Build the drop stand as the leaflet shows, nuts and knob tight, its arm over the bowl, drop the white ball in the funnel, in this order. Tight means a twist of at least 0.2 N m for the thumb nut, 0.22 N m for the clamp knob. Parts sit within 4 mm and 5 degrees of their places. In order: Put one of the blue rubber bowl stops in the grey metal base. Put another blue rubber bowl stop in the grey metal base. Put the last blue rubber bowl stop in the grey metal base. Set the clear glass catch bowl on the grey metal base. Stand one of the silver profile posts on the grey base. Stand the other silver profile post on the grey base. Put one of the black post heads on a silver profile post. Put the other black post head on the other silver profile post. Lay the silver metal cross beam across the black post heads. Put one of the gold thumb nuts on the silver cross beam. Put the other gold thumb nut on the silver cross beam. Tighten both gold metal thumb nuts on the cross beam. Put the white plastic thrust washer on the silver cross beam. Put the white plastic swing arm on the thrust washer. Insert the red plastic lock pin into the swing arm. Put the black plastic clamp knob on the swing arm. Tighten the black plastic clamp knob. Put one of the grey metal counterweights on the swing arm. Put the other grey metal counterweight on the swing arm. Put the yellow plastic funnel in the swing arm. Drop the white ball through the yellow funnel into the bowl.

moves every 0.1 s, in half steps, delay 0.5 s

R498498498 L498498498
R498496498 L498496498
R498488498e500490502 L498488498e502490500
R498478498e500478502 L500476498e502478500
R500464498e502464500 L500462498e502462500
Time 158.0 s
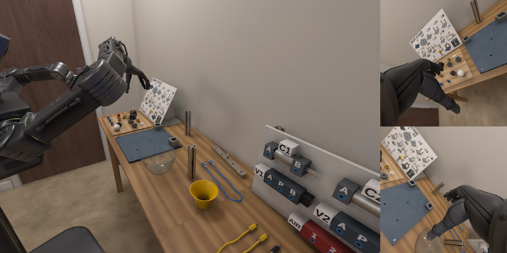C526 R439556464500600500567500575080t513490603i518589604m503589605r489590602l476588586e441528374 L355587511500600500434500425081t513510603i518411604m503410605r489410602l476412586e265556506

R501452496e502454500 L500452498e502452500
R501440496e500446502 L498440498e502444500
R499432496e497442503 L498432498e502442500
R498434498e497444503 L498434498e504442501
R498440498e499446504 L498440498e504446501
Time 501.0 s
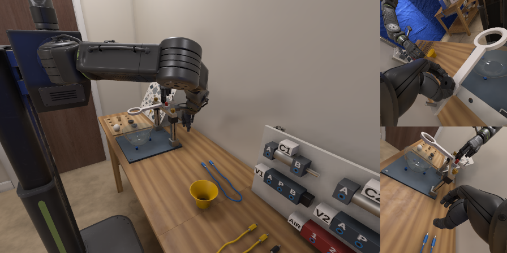C526 R497593443500600500470500596038t512514605i518565606m504564606r489566603l477567592e492514357 L463583514500600501490499599026t513479604i521440605m505441605r492464547l482465542e389520537

hold
Lt500485496i499508498m500507498
L498498498500490500500t500494499i500503500m500503500
L497498497500476500500t500500501i500499500m500500501
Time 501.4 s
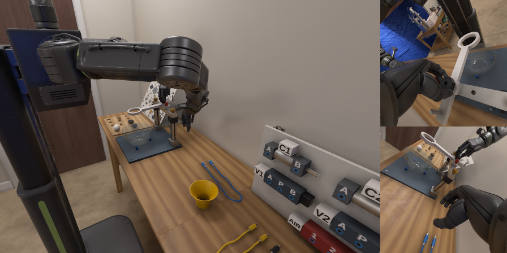C526 R497593442500600500470500596038t512514605i518565606m504564606r489566603l477567592e492513357 L462583514500600500521500598027t513479604i521440605m505441605r492464547l482465542e400516532

Re501502506 L496498499500438500500t500501500m500499500e456490525
L496500499500400498500i499498500m500498500
L496500499500370498500t501501499i500497500m500497499
L496498499498358498500t501504499i500495500m500495499r500500501l500500501
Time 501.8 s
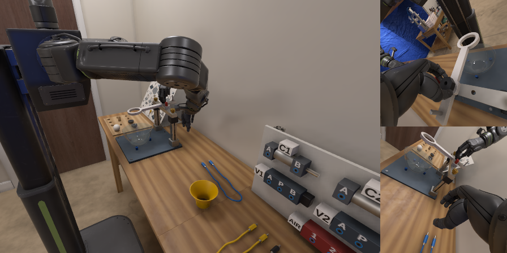C526 R496593443500600500470500596038t512514605i518565606m504564606r489566603l477567592e492513357 L462583514500600501522500598028t513480604i520440605m505441605r492464547l482465542e401516532

L496496499498356498500t501507500i500494500m500494500r500501503l500501503
L499496496499360496500t500505500i500497500r500503504l501503503e461408500
L499496494497382495500i500500501m500499500r500501504l500501503
L499494496497408495500i500501500e528390465
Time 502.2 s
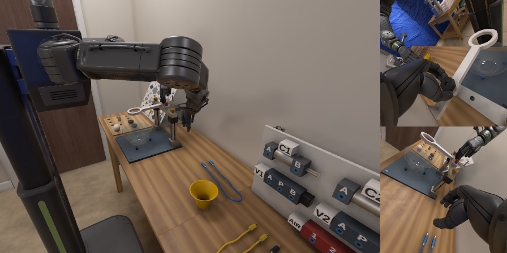C526 R497593443500600500470500596038t512514605i518565606m504564606r489566603l477567592e492513357 L463584514499600502485498599033t512483604i520437605m505439605r492464547l482465542e395515535

L497494497497432497500t500499500i500501500r500500502l500500502e522430474
L495496497498444500500r500500502e504478493
L495498497498448500500
L496498499500440498500m500500501r500500502l500500501
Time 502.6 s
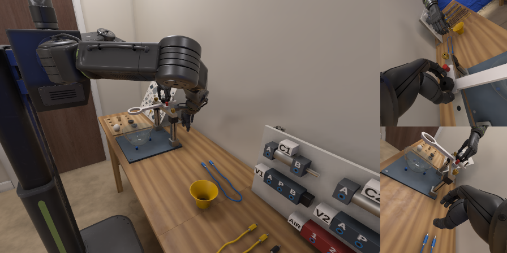C526 R496593443500600500470500596038t512514605i518565606m504564606r489566603l477567592e492513357 L462584514498600502425497566043t513488604i520432605m505433605r492465549l482466545e381507540

L498498502502414498500l500500501e483564521
L502496502502384498500r500500502l501500501
L503496503503364497500l501500502e546542494
L504494501503354497500
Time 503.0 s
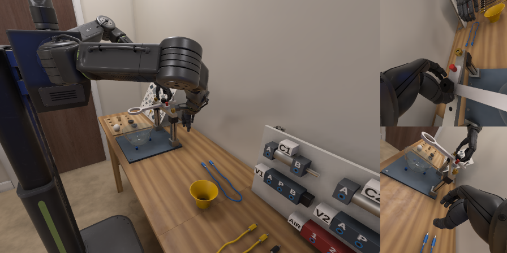C526 R497593442500600500470500596038t512514605i518565606m504564606r489566603l477567592e492514357 L462584513499600500403499525042t513488604i520433605m505434605r492466552l482467547e384493536

L500496498503352497500e606502458
L499498496502352498500r500501500e625474435
L497500497502352500500e637442407
L497498497504362501500e625436398
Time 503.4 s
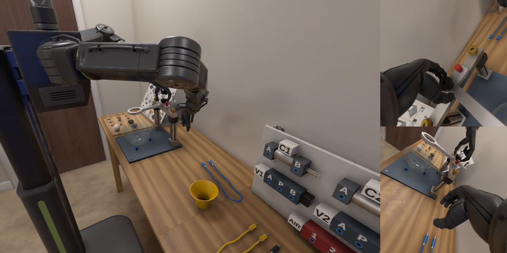C526 R496593443500600500470500596038t512514605i518565606m504564606r489566603l477567592e492514357 L462584514498600500404498473042t513488604i520433605m505434606r492466555l482467548e381502539

L498496498504402501500
L498494498504446501500
Le521492480
hold
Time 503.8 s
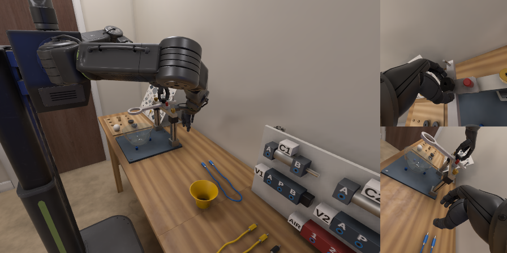C526 R496593443500600500470500596038t512514605i518565606m504564606r489566603l477567592e492514357 L462584514500600498455499411042t513488604i520433605m505434606r492466555l482467550e394504534

hold
hold
Rt505502500i500504500m499501500
Rt526515498i501515499m499511502r500504500l499501500
